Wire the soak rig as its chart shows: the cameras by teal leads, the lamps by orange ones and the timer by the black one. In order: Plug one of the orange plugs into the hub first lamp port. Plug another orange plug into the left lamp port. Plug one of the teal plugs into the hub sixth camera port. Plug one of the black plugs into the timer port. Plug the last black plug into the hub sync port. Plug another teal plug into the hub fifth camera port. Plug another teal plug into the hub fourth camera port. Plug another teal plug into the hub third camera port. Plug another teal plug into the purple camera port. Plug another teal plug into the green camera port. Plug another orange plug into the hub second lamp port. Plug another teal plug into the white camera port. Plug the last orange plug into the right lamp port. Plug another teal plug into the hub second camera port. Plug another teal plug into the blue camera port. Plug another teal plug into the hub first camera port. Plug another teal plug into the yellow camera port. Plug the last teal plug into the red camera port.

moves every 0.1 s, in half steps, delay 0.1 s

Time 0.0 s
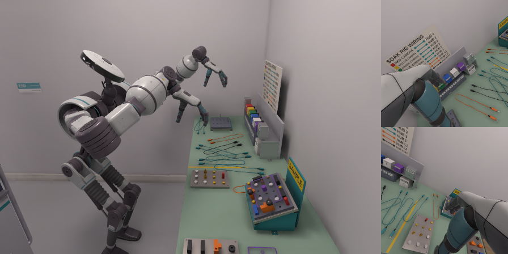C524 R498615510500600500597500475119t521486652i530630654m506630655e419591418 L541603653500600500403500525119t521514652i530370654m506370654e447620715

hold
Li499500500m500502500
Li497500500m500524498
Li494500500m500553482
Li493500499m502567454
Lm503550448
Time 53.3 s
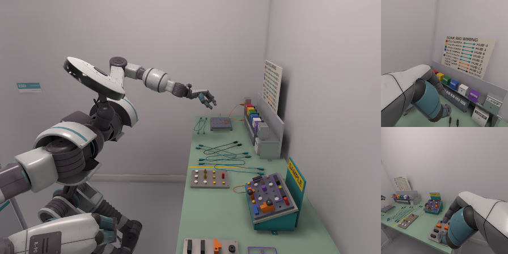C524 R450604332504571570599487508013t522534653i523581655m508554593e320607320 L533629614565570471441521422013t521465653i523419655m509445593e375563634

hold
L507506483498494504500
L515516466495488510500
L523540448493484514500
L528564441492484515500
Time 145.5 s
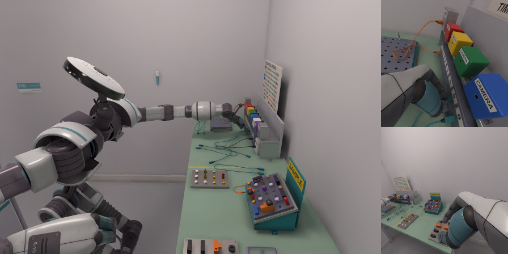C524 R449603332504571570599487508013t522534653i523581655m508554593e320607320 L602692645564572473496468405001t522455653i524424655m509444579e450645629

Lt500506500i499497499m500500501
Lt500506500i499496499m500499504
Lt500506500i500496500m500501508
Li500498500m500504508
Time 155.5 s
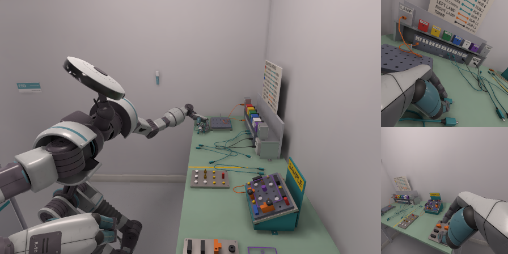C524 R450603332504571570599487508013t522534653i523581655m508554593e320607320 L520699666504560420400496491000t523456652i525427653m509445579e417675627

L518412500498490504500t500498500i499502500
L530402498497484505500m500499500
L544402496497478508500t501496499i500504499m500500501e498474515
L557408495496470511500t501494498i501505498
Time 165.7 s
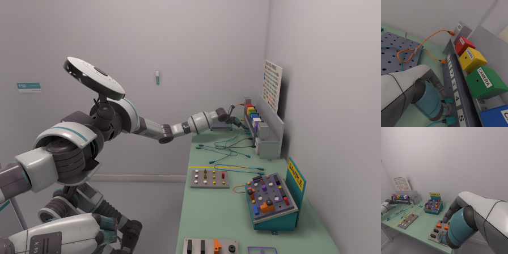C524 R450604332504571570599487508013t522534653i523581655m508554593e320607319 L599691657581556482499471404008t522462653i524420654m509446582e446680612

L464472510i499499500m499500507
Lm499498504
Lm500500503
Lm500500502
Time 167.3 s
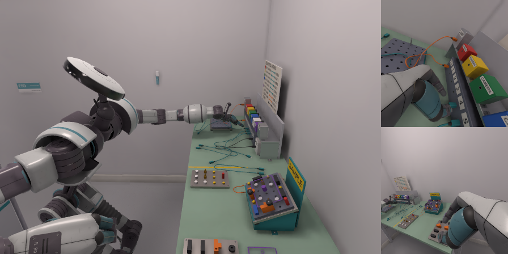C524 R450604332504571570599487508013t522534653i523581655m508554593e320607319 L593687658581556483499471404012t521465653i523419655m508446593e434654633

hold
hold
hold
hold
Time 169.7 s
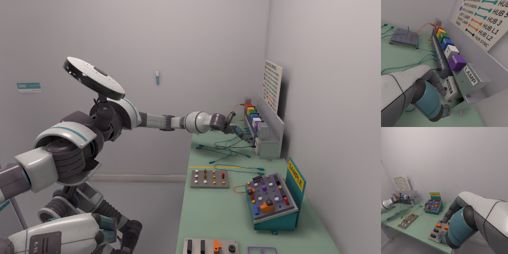C524 R450603332504571570599487508013t522534653i523581655m508554593e320607319 L585674562574561472483477404012t521465653i523419655m508446593e452662621

L493556395519510491500e530552447
L492560403517508493500e523552448
L494560420513506494500e516544454
L495554440512504495500e509534465
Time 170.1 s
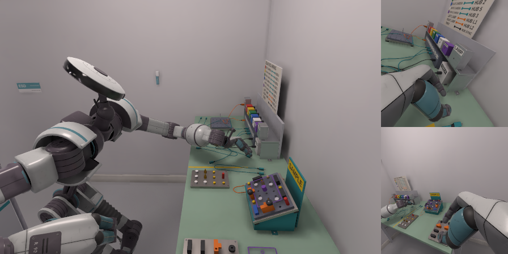C524 R450603332504571570599487508013t522534653i523581655m508554593e320607319 L584685542575561476476491403012t521465653i523419655m508446593e459673610

L495540461507504496500
L497526476
L498514489
L499506496500500500500
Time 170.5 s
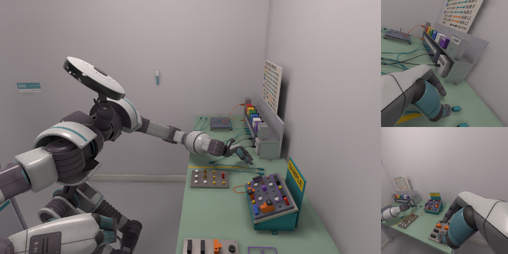C524 R450603332504571570599487508013t522534653i523581655m508554593e320607319 L583692534576561477474495404012t521465653i523419655m508446593e460678604

hold
hold
L525508492500502500500
L549516483
L561522478e534510462
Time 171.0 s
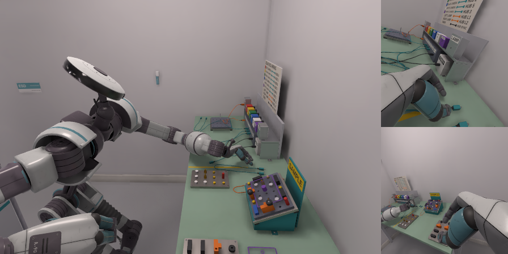C524 R450603332504571570599487508013t522534653i523581655m508554593e320607319 L583693534576561477474496404012t521465653i523419655m508446593e461679603

L554524479e529506466
L535526488
L516526494
L504528499
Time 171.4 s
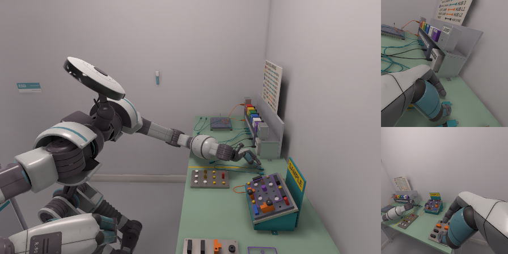C524 R450604332504571570599487508013t522534653i523581655m508554593e320607319 L595698530576561476473496404012t521465653i523419655m508446593e466681596

L500526500
L500516500
L499510498500502500500
hold
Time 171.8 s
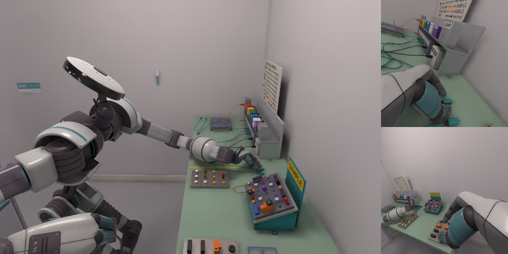C524 R449603332504571570599487508013t522534653i523581655m508554593e320607320 L595701530576560476473496404012t522465653i523419654m508446593e466683595

hold
L500506497t499498500
L500504494t499495500i500503501
hold
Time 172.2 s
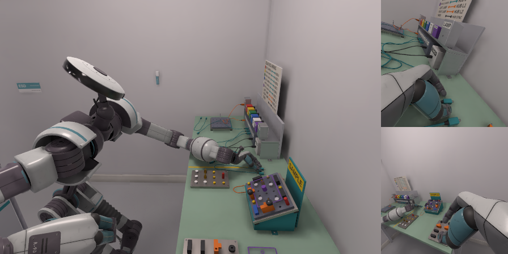C524 R449603332504571570599487508013t522534653i523581655m508554593e320607320 L595701530576560476473496404012t522465653i523419655m508446593e465683595

Lt499495500i500505500
Lt499495500i500507500
Lt499495500i500507500
Lt499495500i501507500
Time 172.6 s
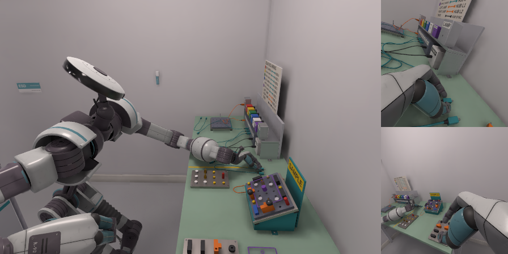C524 R449603332504571570599487508013t522534653i523581655m508554593e320607320 L595701529576560476473496404004t522459654i524424656m508446593e466683595

Lt499494499i501508499
Lt499497499i501505499
Lt499492497i501510497m500500498
Lt500487495i502514494m500501496
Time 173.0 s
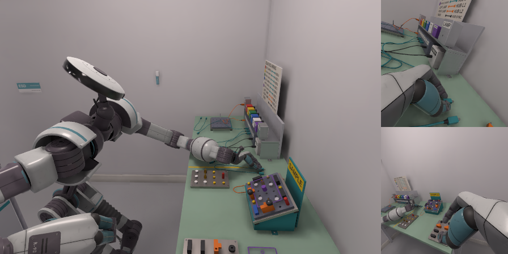C524 R449603332504571570599487508013t522534653i523581655m508554593e320607320 L595701529576560476473496404000t523457654i524428656m508446593e465683595

Lt500485495i502515494
Lt500484495m500500496
Lm500500496
Lm500500496
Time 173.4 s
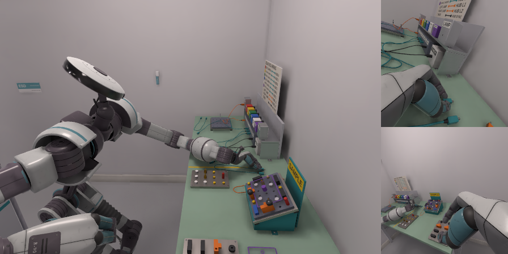C524 R449603332504571570599487508013t522534653i523581655m508554593e320607320 L595702529576560475473496404000t523457653i524429655m508446588e466683595

L500496500m500500496
L500484500
L497464503t500487496i502513496m500500496e510486505
L491442505500498500500t501492498i502509498m500500496e512478511
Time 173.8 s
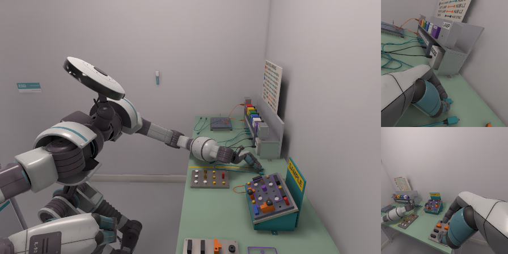C524 R450604332504571570599487508013t522534653i523581655m508554593e320607320 L595700529576561476473496404000t521456653i524429655m508446584e466683595

L481424514498496501500t501493498i501507498e510472518
L467412523498494504500t501492498i501508498m500499498e504470526
L454410538497490505500t502490498i501510497m500498498e495466537
L442418549497488505500t502489497i502511496
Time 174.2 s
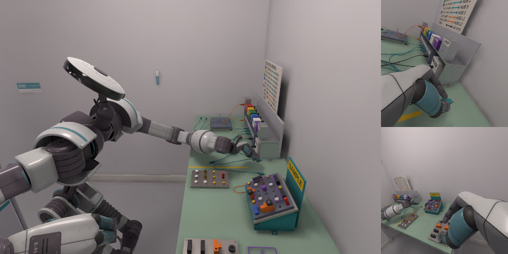C524 R450604332504571570599487508013t522534653i523581655m508554593e320607319 L590684533576561478476494403000t521457653i524428655m508445580e467678599

L435428560495488504500t502488497i502513496
L432442568495488507500t502486495i502514495e465468554
L431452576495486507500t502485495i502515495e461464558
L434458582497486505500e453458565
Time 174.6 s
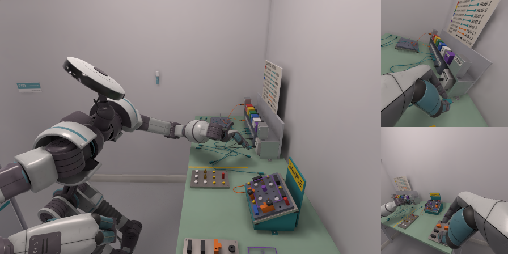C524 R450603332504571570599487508013t522534653i523581655m508554593e320607320 L577670545576563482484490402000t522456653i524428655m508444579e462671608

L436466588497488505500e445456567
L443470596497488505500e437448571
L450476600497488505500e430440572
L455480603498490504500e425428572
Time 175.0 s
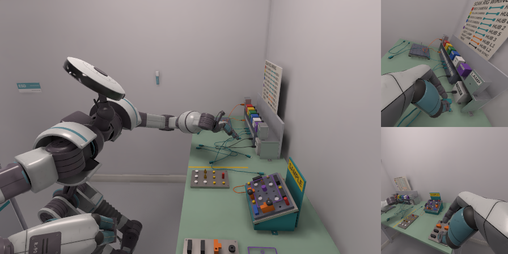C524 R450604332504571570599487508013t522534653i523581655m508554593e320607320 L564664563575564487493487401000t521456653i524428655m508444579e451662621

L463484607500492503500e420418570
L473490609500494503500t503488497i502513496e419400569
L483490608500494500500t503489497i502512496e424382562
L490490607t503487497i502513496
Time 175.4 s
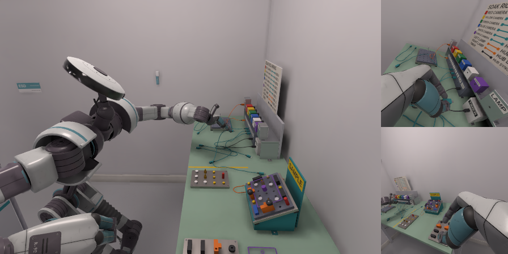C524 R450603332504571570599487508013t522534653i523581655m508554593e320607320 L557661585575565490499486401000t522456653i524428655m508444579e435646635

L498494603503498500500t502485495i502515495
L506496601
Re500502500 L511498600504500499500e467342511
L516500606504500499500e472374501
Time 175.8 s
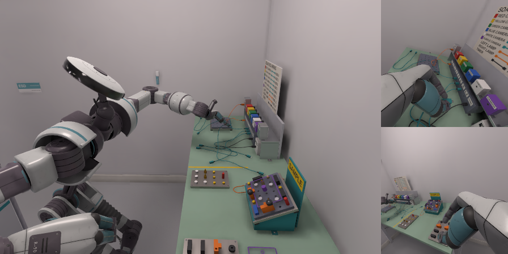C524 R450603332504571570599487508013t522534653i523581655m508554593e320607320 L557660606576565492500488401000t522456653i524428655m508444579e422615644

L520506613504500499500e480416496
L525510614504500499500e486444496
L531514611506502498500e495472497
L537520606506502498500e500502500
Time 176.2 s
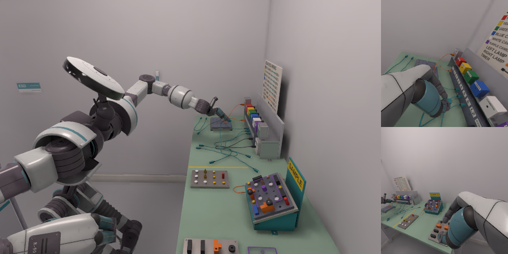C524 R450603332504571570599487508013t522534653i523581655m508554593e320607319 L561661625577564494500491400000t522456653i524428655m508444579e418595644

L543524603506502498500e507524502
L548530599506502498500
L552538595507502496500
L560546589507502496500
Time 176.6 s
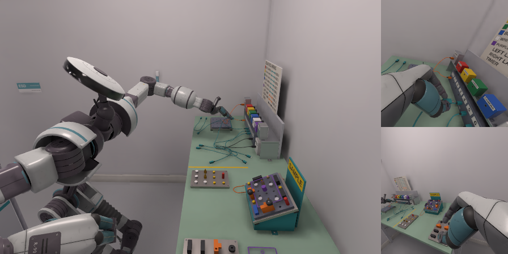C524 R450604332504571570599487508013t522534653i523581655m508554593e320607319 L570666649577563494497495400000t522456653i524428655m508444579e419599644

L561554582507502496500
L565566571
L566572554505500496500
L559572531
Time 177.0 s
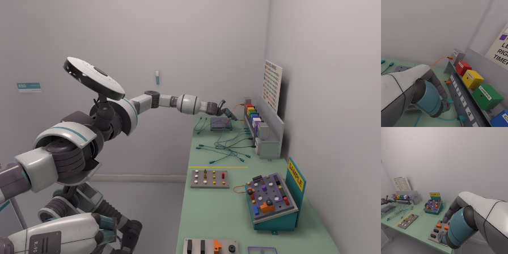C524 R450603332504571570599487508013t522534653i523581655m508554593e320607319 L582676665578562495495498400000t522456653i524428655m508444579e424623643

L547560514505498496500
L532544503
L523530499
L512516495
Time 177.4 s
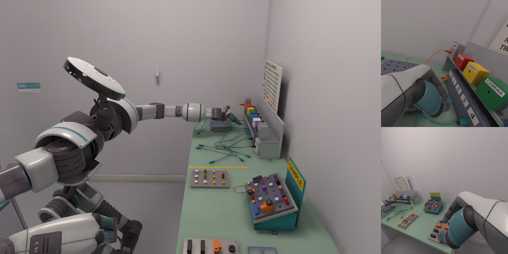C524 R450604332504571570599487508013t522534653i523581655m508554593e320607319 L591687669579561496495500400000t522456653i524428655m508444579e432644637

Lt503490497i502511496
Lt502494499i501508498
hold
Lt501493498m500500501
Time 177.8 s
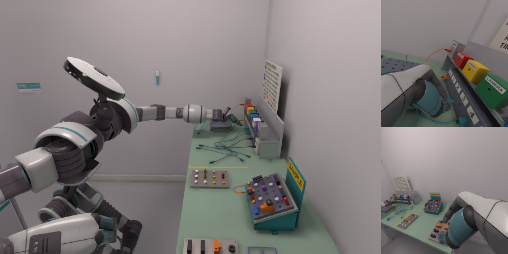C524 R450603332504571570599487508013t522534653i523581655m508554593e320607319 L592688668579561497495500400000t523457654i524428656m508444579e434646636

hold
hold
hold
hold
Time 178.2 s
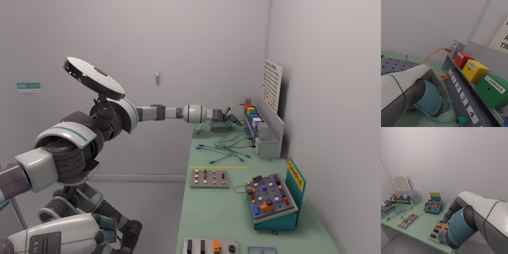C524 R450603332504571570599487508013t522534653i523581655m508554593e320607319 L592688668579561497496500400000t523457653i524428656m508444579e434647636

hold
L509504498
L517510495500498500500
L524514494500496500500
L526510496500496500500
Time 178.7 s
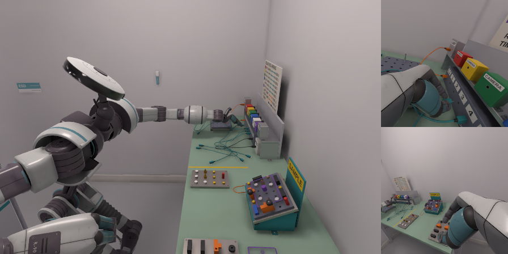C524 R449603332504571570599487508013t522534653i523581655m508554593e320607319 L594690668579561497496500400000t523457653i524428656m508444579e435649634

L522506494
L516502497500498500500
L509502498
hold
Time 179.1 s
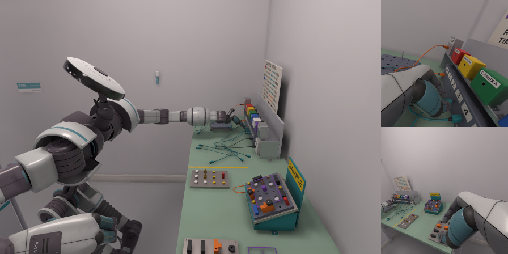C524 R450603332504571570599487508013t522534653i523581655m508554593e320607319 L598691667579561498498500400000t523457653i524428656m508444579e440653631

hold
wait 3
L501500502
L504502502
L505504503
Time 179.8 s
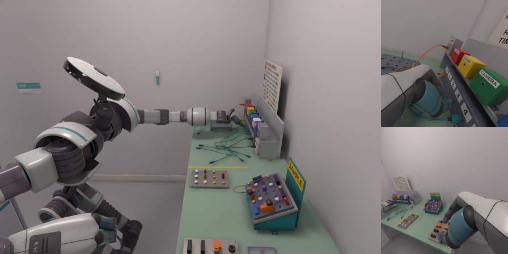C524 R450603332504571570599487508013t522534653i523581655m508554593e320607319 L598691667579561499498500400000t523457653i524428656m508444579e441653630

L507506505
L507506505
L507504502
L506502500
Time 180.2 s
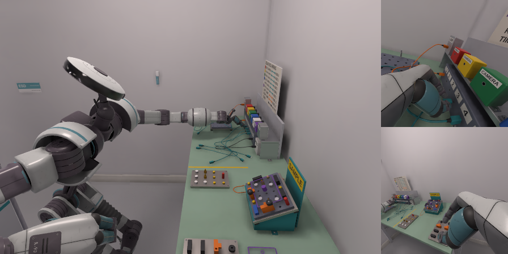C524 R450603332504571570599487508013t522534653i523581655m508554593e320607319 L600692668579561498498500400000t523457653i524428656m508444579e442655629

L506500500500498500500t500492498
Lt501490498i502510497
Lt501489497i502512496
Lt502488496i502513495m500500499
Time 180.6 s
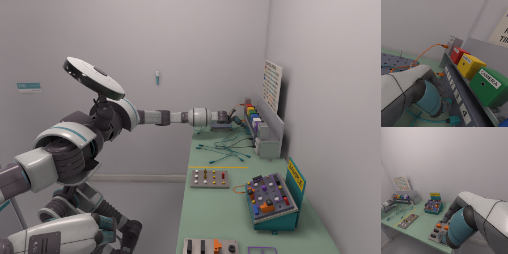C524 R449603332504571570599487508013t522534653i523581655m508554593e320607319 L600692668579561499499500400000t522456653i524428656m508444579e443655629

Lt502487496i502514495
Lt503485495i503515494
L503504500t503479493i504521492
L506506498t503478492i504523491
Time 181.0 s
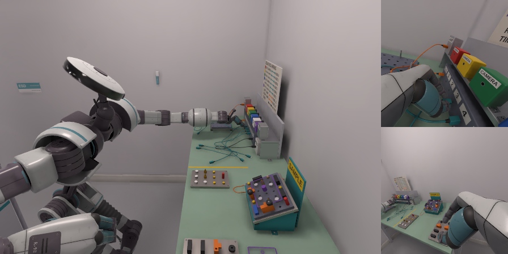C524 R450603332504571570599487508013t522534653i523581655m508554593e320607319 L600692668579561499499500400000t522456653i524429655m509444579e443655629

L510506496t503478492
L512508495t504478492
L512508495
L512508492
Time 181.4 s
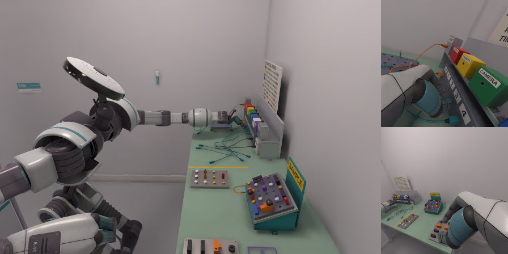C524 R449603332504571570599487508013t522534653i523581655m508554593e320607319 L601692668579561499499500400000t521455653i524428655m509444579e444656628

hold
L512510495
L511510498
L513508499
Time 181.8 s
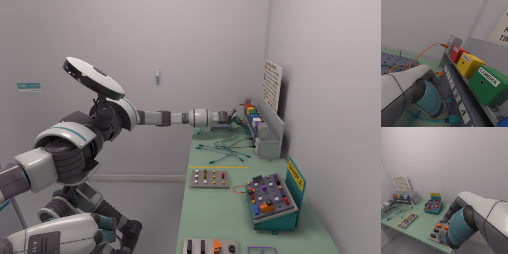C524 R449603332504571570599487508013t522534653i523581655m508554593e320607319 L601693668579561500499500400000t521455653i524428655m509444579e444656627

L514506498
L514504495
L515506492
L515510492
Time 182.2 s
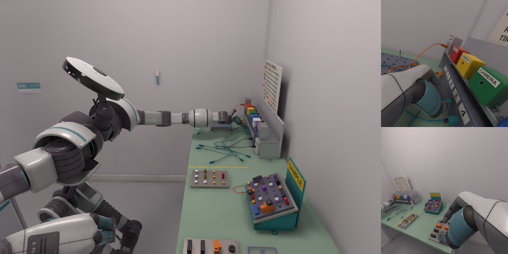C524 R449603332504571570599487508013t522534653i523581655m508554593e320607319 L602692668579561499499500400000t521455653i524428655m509444579e445656627

L515512492
Lt506479493
hold
hold
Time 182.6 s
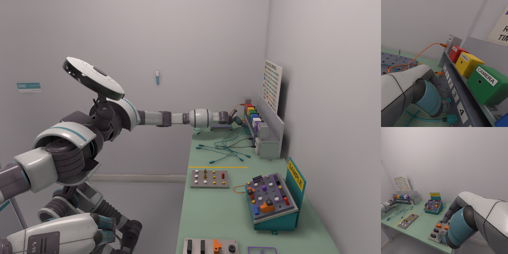C524 R449603332504571570599487508013t522534653i523581655m508554593e320607319 L602693667579561500499500400000t522455653i524428655m509444579e445657627

L506506498t504484495i503518494
L503502500t501494498i501506498
L503502500t499500500i500499500
Lt500501500
